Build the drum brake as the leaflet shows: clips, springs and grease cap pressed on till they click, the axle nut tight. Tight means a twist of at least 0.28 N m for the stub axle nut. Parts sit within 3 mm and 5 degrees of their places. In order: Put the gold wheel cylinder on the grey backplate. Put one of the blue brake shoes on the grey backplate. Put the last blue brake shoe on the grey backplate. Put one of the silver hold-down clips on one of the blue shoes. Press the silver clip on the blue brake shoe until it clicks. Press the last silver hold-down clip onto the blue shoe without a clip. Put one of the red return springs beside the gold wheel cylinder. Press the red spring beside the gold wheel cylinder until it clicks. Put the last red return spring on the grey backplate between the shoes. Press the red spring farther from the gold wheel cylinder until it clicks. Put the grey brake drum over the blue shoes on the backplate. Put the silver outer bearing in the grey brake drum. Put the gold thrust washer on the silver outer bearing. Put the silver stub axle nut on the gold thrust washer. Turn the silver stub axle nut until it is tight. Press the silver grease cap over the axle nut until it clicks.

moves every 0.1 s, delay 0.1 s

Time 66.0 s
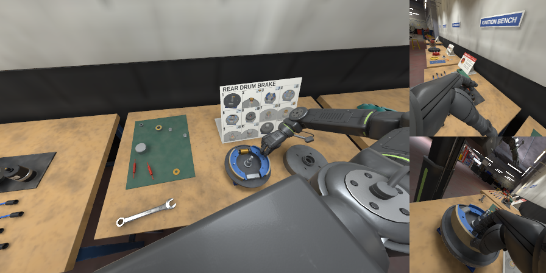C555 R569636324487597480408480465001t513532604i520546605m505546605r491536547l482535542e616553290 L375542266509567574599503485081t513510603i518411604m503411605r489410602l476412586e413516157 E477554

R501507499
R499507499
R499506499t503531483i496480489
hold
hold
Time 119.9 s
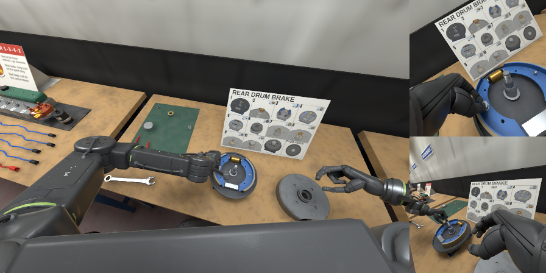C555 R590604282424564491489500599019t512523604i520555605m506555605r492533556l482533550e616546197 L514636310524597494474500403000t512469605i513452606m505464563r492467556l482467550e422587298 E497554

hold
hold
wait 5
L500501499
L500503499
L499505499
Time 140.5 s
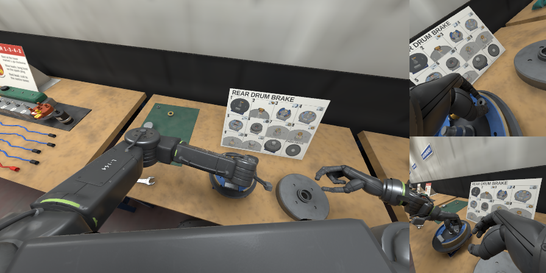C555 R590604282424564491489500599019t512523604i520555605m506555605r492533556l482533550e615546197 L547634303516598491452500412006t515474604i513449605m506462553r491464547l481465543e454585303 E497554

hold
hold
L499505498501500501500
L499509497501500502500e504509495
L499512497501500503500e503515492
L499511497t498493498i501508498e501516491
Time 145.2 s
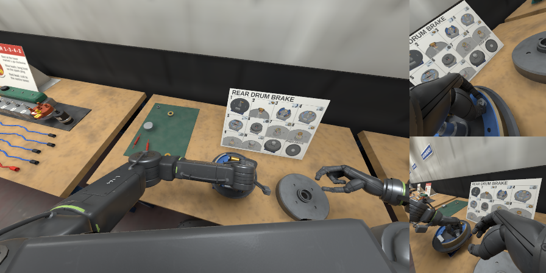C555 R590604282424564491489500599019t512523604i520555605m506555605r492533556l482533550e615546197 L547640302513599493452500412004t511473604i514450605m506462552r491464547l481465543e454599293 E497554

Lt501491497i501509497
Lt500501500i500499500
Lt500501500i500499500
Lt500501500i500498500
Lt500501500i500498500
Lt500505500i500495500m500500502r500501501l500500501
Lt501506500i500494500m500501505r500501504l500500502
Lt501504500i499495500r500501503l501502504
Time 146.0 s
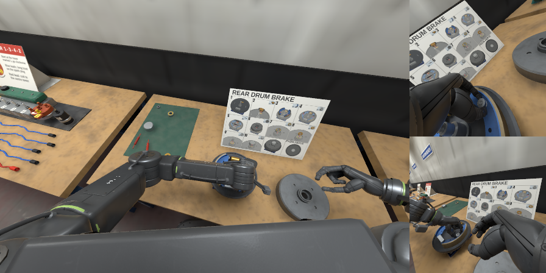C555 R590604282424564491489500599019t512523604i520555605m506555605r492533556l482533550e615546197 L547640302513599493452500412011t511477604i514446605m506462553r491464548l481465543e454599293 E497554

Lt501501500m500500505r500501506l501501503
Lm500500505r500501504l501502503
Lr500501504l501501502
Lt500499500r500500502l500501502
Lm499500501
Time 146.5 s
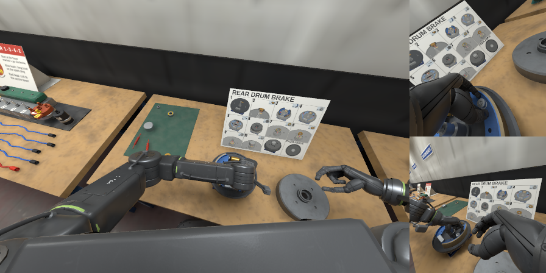C555 R590604282424564491489500599019t512523604i520555605m506555605r492533556l482533550e615546197 L547640302513599493452500412016t512481604i513441605m506463561r492466554l482467548e454599293 E497554

Ll500500501
Lm500500501
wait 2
L499489499
L499479499
L499472499e503485512
L499472499e504475519
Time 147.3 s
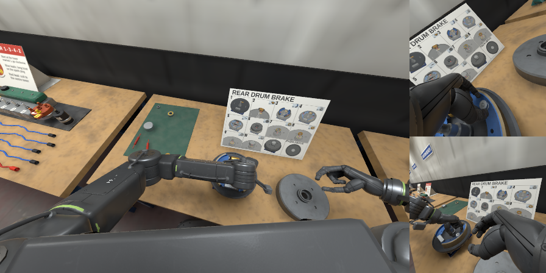C555 R590604282424564491489500599019t512523604i520555605m506555605r492533556l482533550e615546197 L547636302513599493452500412015t512480604i513441605m506463562r492466556l482468550e454599293 E497554

L499480499e503477517
L499489500
L499495499
hold
hold
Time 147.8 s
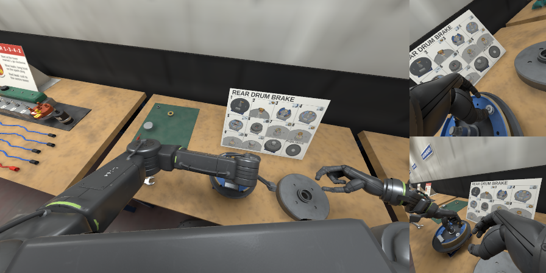C555 R590604282424564491489500599019t512523604i520555605m506555605r492533556l482533550e615546197 L547630302513599493452500412015t512480604i513441605m506463562r492466556l482468550e455592298 E497554

hold
Lt500501501i500498501m500500501
Lt500507502i501491502m499499510
Lt500518501i501481501m498489528
Lt500525499i504478499m498466539
Lt500523497i505480497m501449530
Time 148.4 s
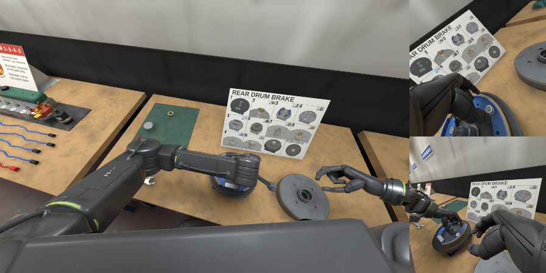C555 R590604282424564491489500599019t512523604i520555605m506555605r492533556l482533550e615546197 L547629302513599493452500412037t512492606i514427607m504459583r492466556l482468550e455592298 E497554

Li506488497m502464514
Lm502478501
hold
Li500499500
L494498501500501500500t500495501i500510501m500507500e495494504
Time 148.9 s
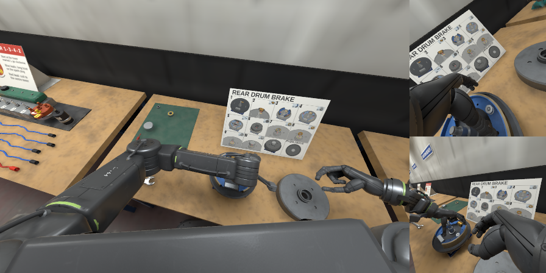C555 R590604282424564491489500599019t512523604i520555605m506555605r492533556l482533550e615546197 L547629302513599493452500412081t512511603i520411604m505411605r492466556l482468550e455592298 E497554

L484494505500502500500t500489501i500516501m500513500e484485511
L468489511500504500500t500487501m500512500e469473518
L452484517501506501500t500487500i500511500m500512500e451468518
L440480521501508501500t500488500i500513500m500512500e438467513
L433478523501509501500t500487500i500513500m500512500e429468505
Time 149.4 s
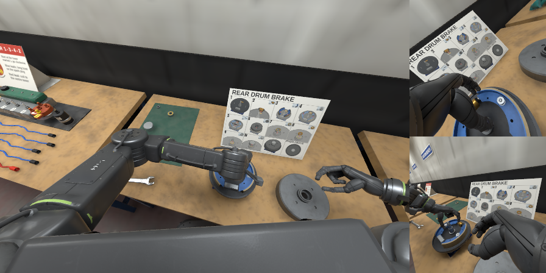C555 R590604282424564491489500599019t512523604i520555605m506555605r492533556l482533550e615546197 L537626306513599493448501415054t512495604i520429605m505427605r492466556l482468550e446585303 E497554

L430479524501511501500t500488500i500512500m500512500e424468497
L428483525501513502500t500490500i500505500m500511500e422469488
L427488526502515502500t500492500i500504500m500505500e424466481
L426493526502518502500t500497500m500503500
L425496526502519502500t500501500i500501500
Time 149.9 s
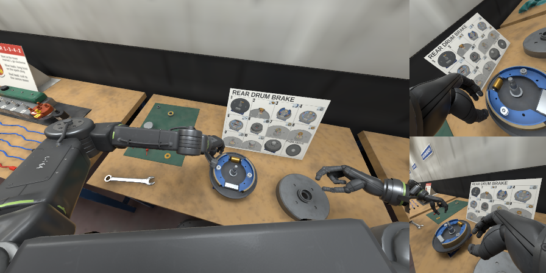C555 R590604282424564491489500599019t512523604i520555605m506555605r492533556l482533550e616546197 L509620316509599493434501425024t512479605i520443605m505443605r492466556l482468550e416573302 E497554

L425498527502520502500t501494499i499504500m500505499r500500499
L425498527502520501500t500498500i500501500m500501500r500501500
L425498527503520501500t501494499i500502499m500502499r500500499
L426498528503519501500t500501500i500499500m500498500r500500501
L426498528503519502500
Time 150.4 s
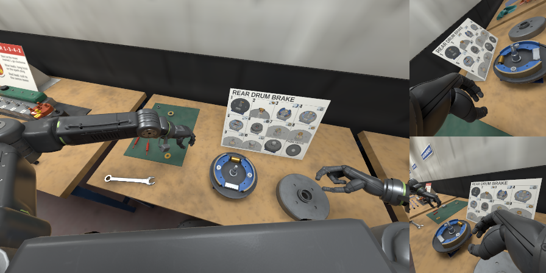C555 R590604282424564491489500599019t512523604i520555605m506555605r492533556l482533550e616546197 L479619328505600494415501447017t513475604i520446605m505446605r492467555l482468550e392560289 E497554

L426499527503520502500
L427499527503520502500
L432501524503519501500
L441506520502517501500
L452511516502513501500
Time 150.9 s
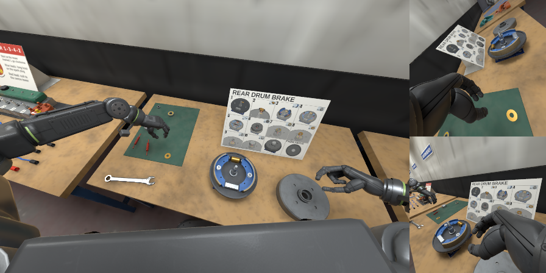C555 R590604282424564491489500599019t512523604i520555605m506555605r492533556l482533550e616546197 L450620339501600497404501471020t513477604i520445605m505444605r492466556l482468550e384558279 E497554

L462516513502509501500
L469520510501506501500e503508502
L474523508501505501500e504507503
L476525508501504501500
L477526507501503501500
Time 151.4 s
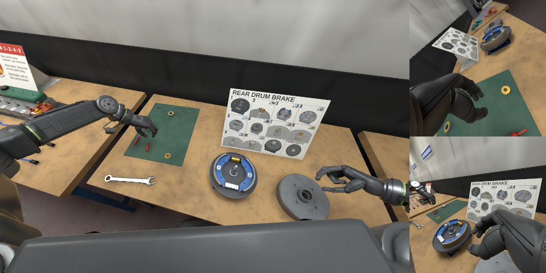C555 R590604282424564491489500599019t512523604i520555605m506555605r492533556l482533550e616546197 L435627345501600499402501482020t513477604i520445605m505444605r492466556l482468550e384562278 E497554

L477526507501503501500
L477526507501503501500
L478525507501503501500
L480523507501503500500
L484518505
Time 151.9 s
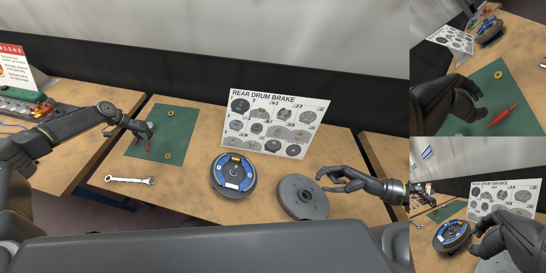C555 R590604282424564491489500599019t512523604i520555605m506555605r492533556l482533550e616546197 L426638348500600500401500487020t513477604i520445605m505444605r492466556l482468550e388567281 E497554

L491511502
L495505500500501501500
hold
hold
hold
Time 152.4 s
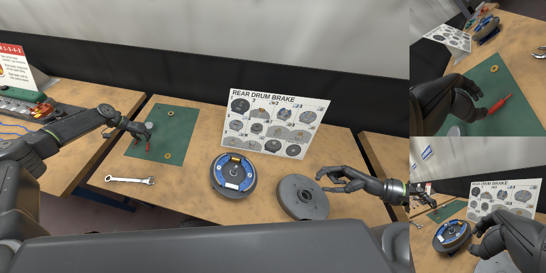C555 R590604282424564491489500599019t512523604i520555605m506555605r492533556l482533550e616546197 L423642349500600500401500489020t513477604i520445605m505444605r492466556l482468550e390570282 E497554

hold
hold
hold
hold
L501499500
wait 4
L500508499500499500500
L500517500
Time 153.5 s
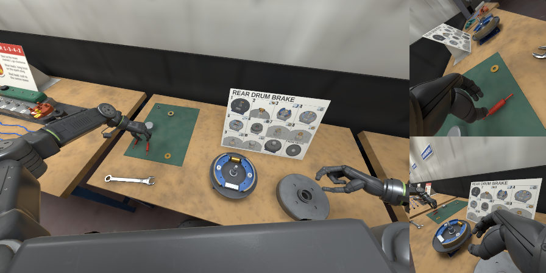C555 R590604282424564491489500599019t512523604i520555605m506555605r492533556l482533550e616546197 L423642350500600500401500489020t513477604i520445605m505444605r492466556l482468550e390570283 E497554

L500525500
L500528501501499500500
L500526500501499500500
L500521500e509510505
L500517499e508507505
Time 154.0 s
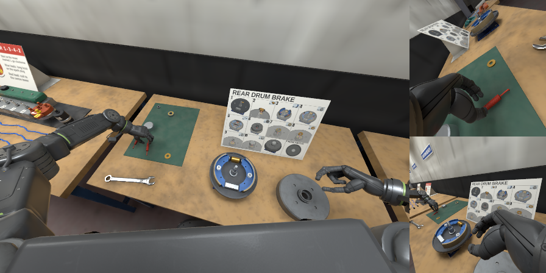C555 R590604282424564491489500599019t512523604i520555605m506555605r492533556l482533550e616546197 L423651350500600500401500487020t513477604i520445605m505444605r492466556l482468550e393575284 E497554

L500514499
L500510499
hold
L499503499i500499500
hold
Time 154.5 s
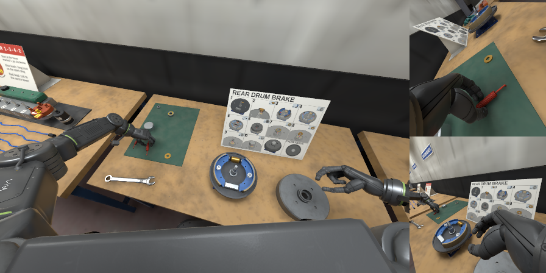C555 R590604282424564491489500599019t512523604i520555605m506555605r492533556l482533550e616546197 L423656350500600500401500487020t513477604i520445605m505444605r492466556l482468550e396577286 E497554

hold
L499502499t500496500i500504500m500504500
L499500499
Lm500504500
Lt500495500i500505500m500504500
Lt500496500i500506500m500504500
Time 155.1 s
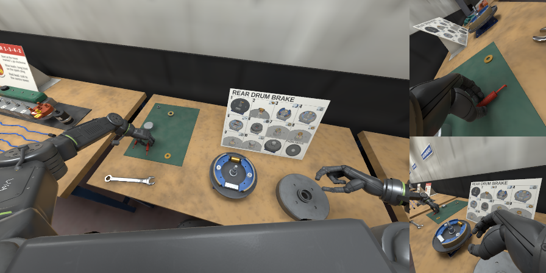C555 R590604282424564491489500599019t512523604i520555605m506555605r492533556l482533550e616546197 L423655350500600500401500487015t513475604i520446605m505448605r492466556l482468550e396577286 E497554

Lt500496500m500504500
L498501498500500500500t500501500i499508499m500505500
Li499508499m500499500
hold
Lt500493498i499503498m500502499r500500499
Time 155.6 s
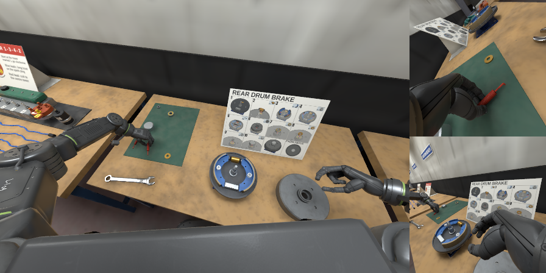C555 R590604282424564491489500599019t512523604i520555605m506555605r492533556l482533550e616546197 L423655350500600500401500487010t513474605i520451606m505452605r492466556l482468550e396577285 E497554

Lt501487497i499504498m500506498r500500497l500499498
Ll501500498
Lt501490497i499505498r500500497l501500498
Lm499505498l501500498
Lr500500498
